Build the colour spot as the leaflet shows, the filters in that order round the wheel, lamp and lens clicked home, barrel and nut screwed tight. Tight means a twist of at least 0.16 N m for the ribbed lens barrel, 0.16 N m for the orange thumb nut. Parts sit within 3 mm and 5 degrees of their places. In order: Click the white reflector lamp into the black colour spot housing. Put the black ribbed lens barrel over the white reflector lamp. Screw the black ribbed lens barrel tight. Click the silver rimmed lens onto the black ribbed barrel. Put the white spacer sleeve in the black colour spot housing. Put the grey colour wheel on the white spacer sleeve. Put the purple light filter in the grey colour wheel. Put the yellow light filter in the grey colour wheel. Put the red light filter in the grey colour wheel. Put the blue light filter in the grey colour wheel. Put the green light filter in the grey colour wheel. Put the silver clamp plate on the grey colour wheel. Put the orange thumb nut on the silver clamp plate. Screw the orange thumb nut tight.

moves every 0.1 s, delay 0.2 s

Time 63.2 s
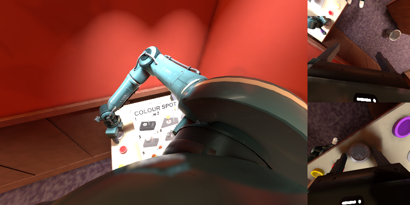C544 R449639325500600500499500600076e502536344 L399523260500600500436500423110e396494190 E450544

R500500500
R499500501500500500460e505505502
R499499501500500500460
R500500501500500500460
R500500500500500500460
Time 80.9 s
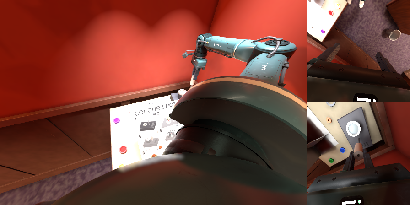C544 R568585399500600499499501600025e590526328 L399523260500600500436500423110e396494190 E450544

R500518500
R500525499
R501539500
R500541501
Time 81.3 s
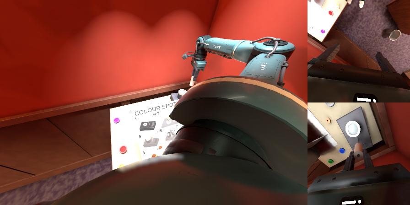C544 R569587400500600500500500600025e591526329 L399523260500600500436500423110e396494190 E450544

R500533500
R500532500501499499500
R500531500
R499526500
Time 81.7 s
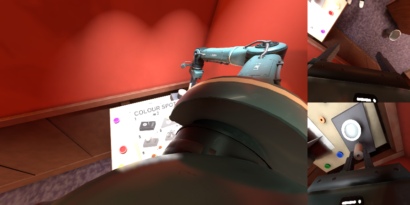C544 R568603400499600500500500600025e589528330 L399523260500600500436500423110e396494190 E450544

R499514500
R499505500
hold
hold
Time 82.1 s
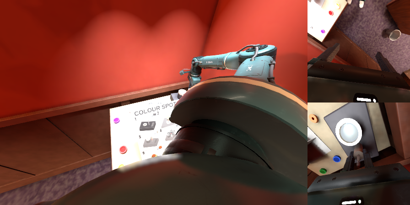C544 R569613400500600500499500600025e587531332 L399523260500600500436500423110e396494190 E450544

R499500500
R499499500500500500515
R499499500500500500512
hold
hold
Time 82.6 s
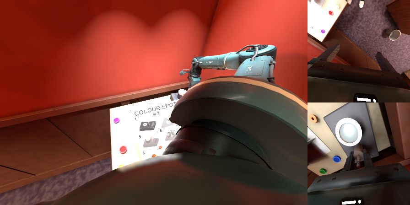C544 R568613399499600500499500600029e587531332 L399523260500600500436500423110e396494190 E450544

R500497500
R500484500
R500468501
R499455501
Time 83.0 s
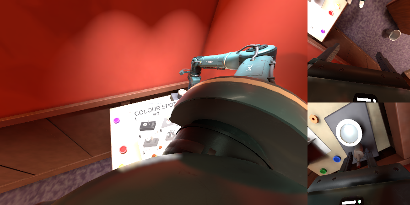C544 R568612399500600500499500600037e587530332 L399523260500600500436500423110e396494190 E450544

R496451499e507494493
R481467494e504499496
R465487489500501499500
R456508486
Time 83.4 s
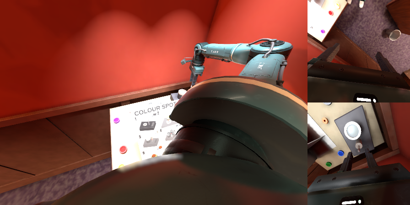C544 R567593399499600500499500600037e590527329 L399522260500600500436500423110e396494190 E450544

R455521484
R455527484500500501500
R455527484
R455527485
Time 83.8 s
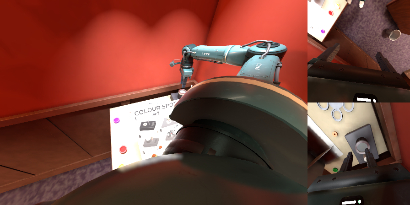C544 R548597392501600500500500600037e589528330 L399522260500600500436500423110e396494190 E450544

R455527485500501500500
R455527484
R455527485
R456528485500500501500
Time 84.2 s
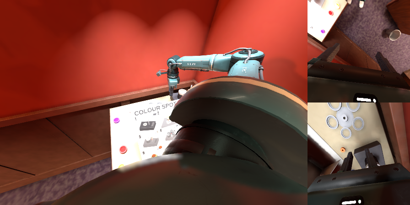C544 R530608386501600500500500600037e582535336 L399522260500600500436500423110e396494190 E450544

R458529485
R468529489
R479526493e485513505
R490515496
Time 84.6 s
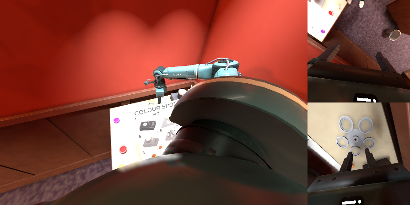C544 R509622379500600500500500600037e572545341 L399522260500600500436500423110e396494190 E450544

hold
hold
hold
R500510500
R499519500
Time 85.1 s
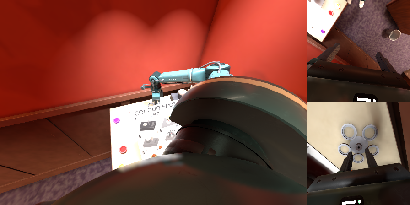C544 R505627378500600500501500600037e568549343 L399522260500600500436500423110e396494190 E450544

R499521500
R499518500
R500516500
R500514500
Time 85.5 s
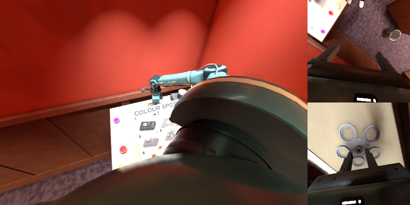C544 R505633378500600500501500600037e566552343 L399522260500600500436500423110e396494190 E450544

R500508500
hold
hold
hold
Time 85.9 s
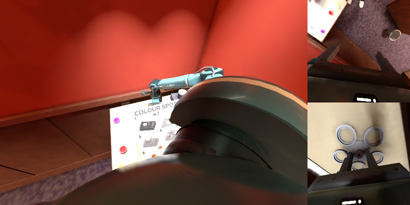C544 R505639378500600500501500600037e564554343 L399522260500600500436500423110e396494190 E450544

R500500500500500500463
hold
hold
hold
hold
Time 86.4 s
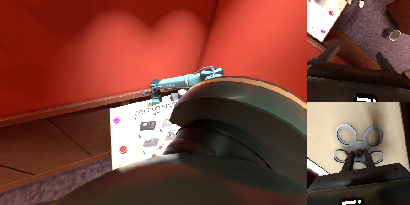C544 R505639378500600500501500600030e564554343 L399522260500600500436500423110e396494190 E450544

hold
R500498500500501500500
R500484500500503500500
R500468501500505500500
R500455501501509500500
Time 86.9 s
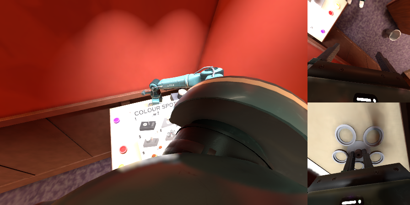C544 R505638378500600500502500600023e564554343 L399522260500600500436500423110e396494190 E450544

R501449501501514500500
R505447502500518500500
R510448502500521500500
R517450503500522500500
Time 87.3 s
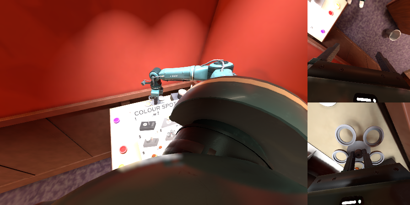C544 R505618378500600501519499598023e569547343 L399522260500600500436500423110e396494190 E450544

R524454504500523500500
R533460505500525500500
R540467506500526500500
R546477507500526499500
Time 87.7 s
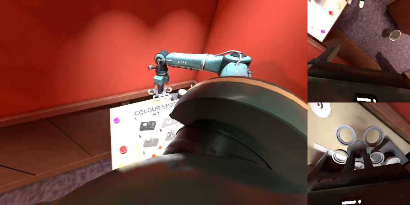C544 R514597379499600500551500586023e577539340 L399522260500600500436500423110e396494190 E450544

R551485507500525499500
R553493507500525500500e523482477
R553498508501524500500e520486478
R553500508501523499500
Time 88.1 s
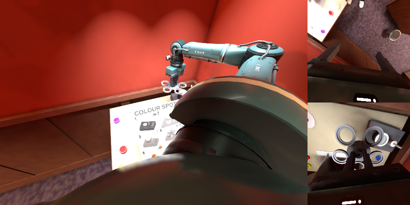C544 R535588382500600500580500560023e588529331 L399522260500600500436500423110e396494190 E450544

R553501507500521499500
R553503507500519499500
R551505507500516500500
R540510505500512500500
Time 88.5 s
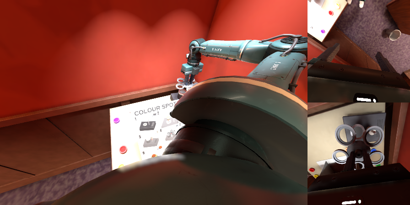C544 R559588386500600500596500529023e595523322 L399522260500600500436500423110e396494190 E450544

R527514504500507499500
R514510502501503499500
hold
R499499500500500500500
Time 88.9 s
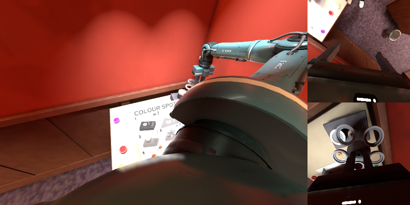C544 R574593388500600500599500513023e597521319 L399522260500600500436500423110e396494190 E450544

R499499500
hold
R499500501
R495501508
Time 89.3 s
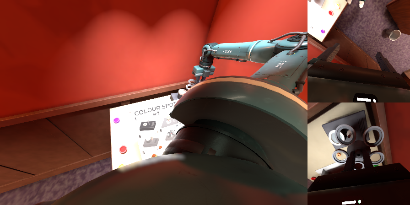C544 R575593388500600500599500513023e597521319 L399522260500600500436500423110e396494190 E450544

R492502516
R490503519
R490502519
R491504517
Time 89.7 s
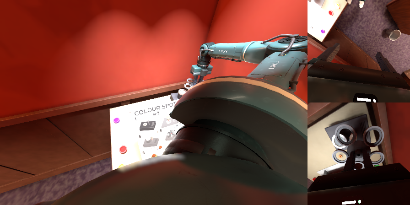C544 R572594393500600500599500513023e595523322 L399522260500600500436500423110e396494190 E450544

R493505513
R496504507
hold
hold
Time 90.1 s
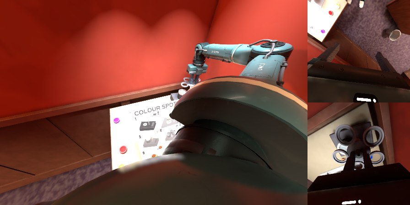C544 R569595399500600500599500513023e590527328 L399522260500600500436500423110e396494190 E450544

hold
R500504500
R501510500
R501516500
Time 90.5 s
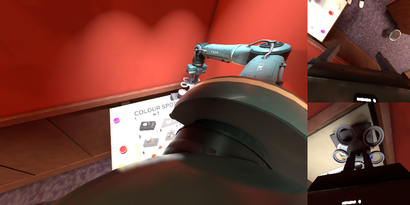C544 R568596399500600500599500513023e590528329 L399522260500600500436500423110e396494190 E450544

R501521499
R501530499
R501524500
R501513500
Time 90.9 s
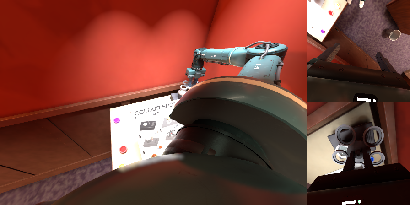C544 R569603400500600500599500513024e589528330 L399522260500600500436500423110e396494190 E450544

hold
R501500500
hold
R501500500500500500515
R501500500500500500510
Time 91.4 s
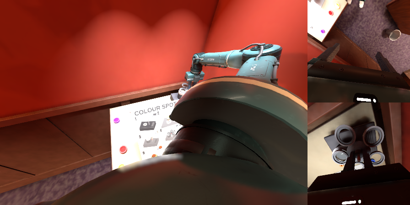C544 R568608399500600500599500513023e588530331 L399522260500600500436500423110e396494190 E450544

hold
hold
R499497500
R499484500
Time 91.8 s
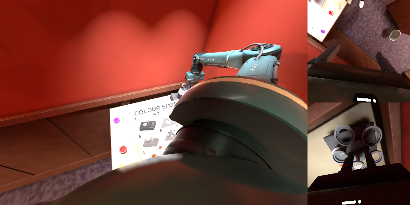C544 R569608399500600500599500513033e588530331 L399522260500600500436500423110e396494190 E450544

R498470500
R489464496
R476465492500500500525e504497496
R463477488e501501499
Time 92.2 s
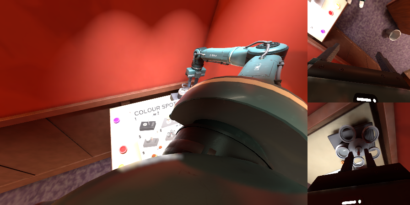C544 R568599399500600500599500513033e589528329 L399522260500600500436500423110e396494190 E450544

R454490484e498506503
R449496482e494506506
R448496483
R449496482500500500500
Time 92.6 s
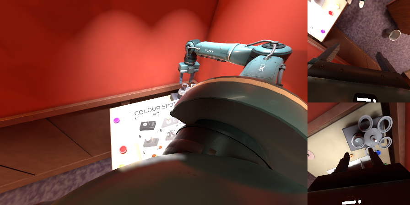C544 R551590393500600500599500513058e590528329 L399522260500600500436500423110e396494190 E450544

R449495482
R449495482
R449496483
R449496483500499501500
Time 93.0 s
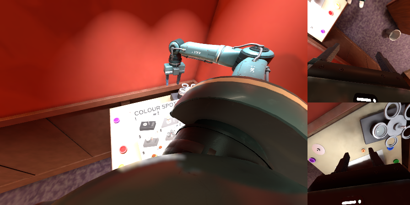C544 R528588385500600500599500513058e585532334 L399522260500600500436500423110e396494190 E450544

R449495482
R449495482
R449495482e463512517
R449496482
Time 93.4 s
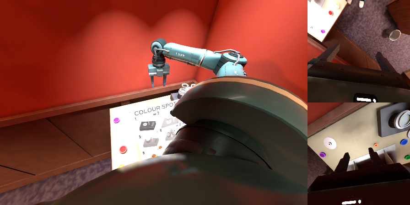C544 R508586378500600500599500514058e574539341 L399522260500600500436500423110e396494190 E450544

R449496482
R450496482
R450495482
R449495482500499501500
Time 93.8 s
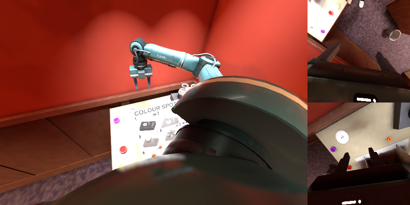C544 R486584370500600500599500514058e556545348 L399522260500600500436500423110e396494190 E450544

R449495482e455494504
R449496482e455492501
R449496482e453491498
R451504482e455492495
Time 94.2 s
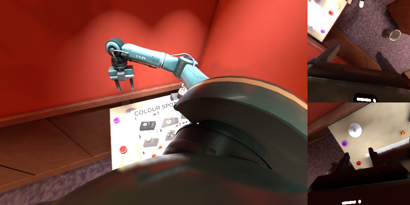C544 R461581361500600500599500515058e536546351 L399522260500600500436500423110e396494190 E450544

R455513484
R469530488500499501500
R485545494
R496553498
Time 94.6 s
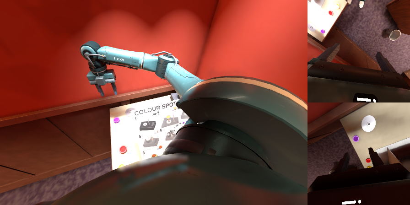C544 R440584353500600500599500515058e516543349 L399522260500600500436500423110e396494190 E450544

R500554499
R501554499
R501553500500499500500
R501546500
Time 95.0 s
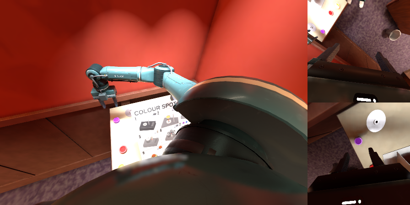C544 R438607352500600500599500516058e513552346 L399522260500600500436500423110e396494190 E450544

R501536499
R500520499
hold
hold
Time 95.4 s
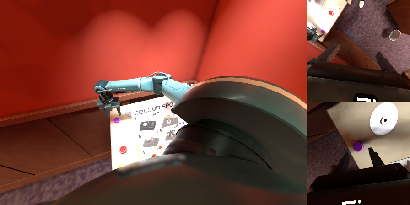C544 R438625352500600500599500517058e512561343 L399522260500600500436500423110e396494190 E450544

hold
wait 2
Re499492502
Re498485504
Re497483505
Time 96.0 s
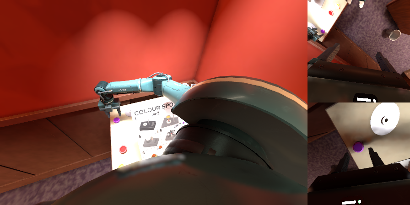C544 R438626352500600500599500516058e512561343 L399522260500600500436500423110e396494190 E450544

Re497484504
R500500500e496484503
Re496487502
hold
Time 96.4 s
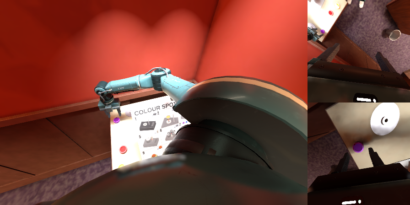C544 R438626352500600500599500516058e511555345 L399522260500600500436500423110e396494190 E450544

hold
hold
R500510499
R499519498
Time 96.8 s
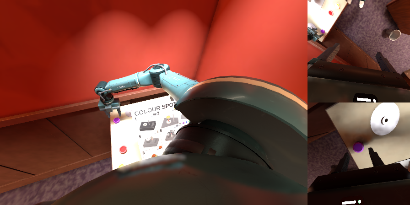C544 R438626352500600500599500516058e510552345 L399523260500600500436500423110e396494190 E450544

R499521499
R499519499
R500516499
R501513500
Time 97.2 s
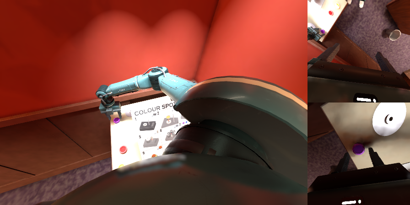C544 R437633352500600500599500516058e509555344 L399523260500600500436500423110e396494190 E450544

R500508500
hold
R500500500
hold
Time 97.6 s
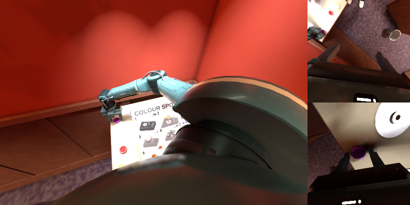C544 R437638352500600500599500516058e507558343 L399523260500600500436500423110e396494190 E450544

hold
R500500501
R500500501500500500460
R500500501500500500460
R500500500500500500460
R500500500500500500460
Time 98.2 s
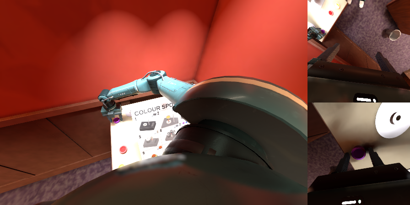C544 R437638352500600500599500516053e507558343 L399523260500600500436500423110e396494190 E450544

R500500500500500500490
R500500500500500500490
R501497500500500500490
R503484501
R507471503
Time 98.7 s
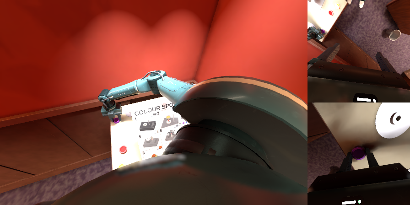C544 R437638352500600500599500516041e507558343 L399523260500600500436500423110e396494190 E450544

R523470506
R541475509
R550480512
R551482512
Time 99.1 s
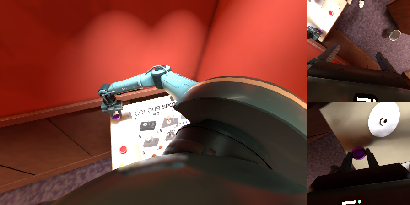C544 R443629353500600501599500516041e515552347 L399523260500600500436500423110e396494190 E450544

R551483512
R551483512e549484501
R552482512
R552482512
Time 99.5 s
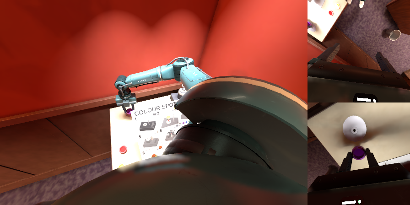C544 R465620358499600500599500516041e537546351 L399523260500600500436500423110e396494190 E450544

R551483512
R551483512
R551483512
R551483512500500499500
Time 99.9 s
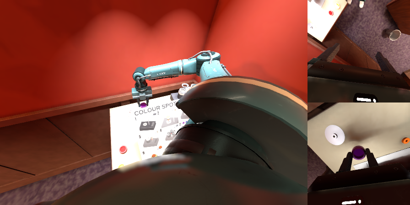C544 R487612364499600500599501516041e559540348 L399522260500600500436500423110e396494190 E450544

R551483512
R551483512
R551482512
R551483511
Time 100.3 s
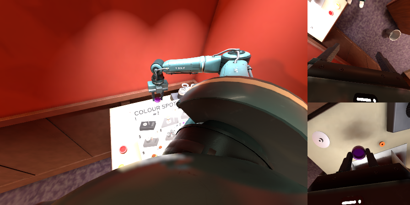C544 R510605369500600500599500516041e578536339 L399522260500600500436500423110e396494190 E450544

R551483511
R551484512500500499500e523498477
R552485512e519500478
R552488512e517500479
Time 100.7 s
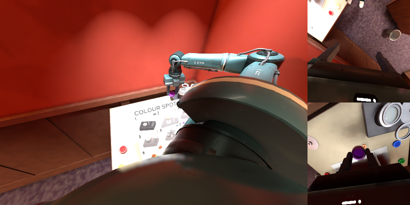C544 R530598373499600500599501516041e592533328 L399522260500600500436500423110e396494190 E450544

R553492512
R550499511
R537511508
R522521505499500499500
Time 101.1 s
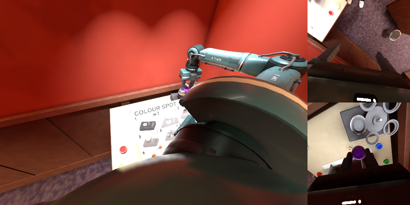C544 R553593379499600500599501517041e599533318 L399522260500600500436500423110e396494190 E450544

R509516503
hold
hold
hold
